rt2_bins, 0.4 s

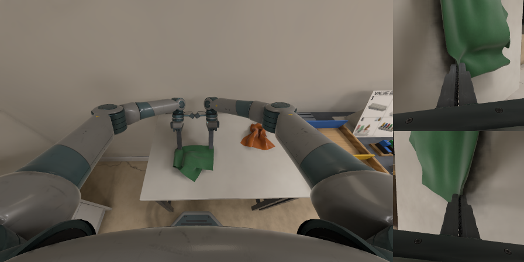R 550 -88 23, -57 -1 -82, 82 1 -57, 3. L 548 102 21, -58 -1 -82, -82 -1 58, 3. Base. Head 0 52. Camera 133 0 716, 61 0 -79, 0 -100 0

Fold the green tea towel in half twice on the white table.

0 132 128 130 126 128 128 184 133 129 130 128 126 128 183 128 128 128 128 128
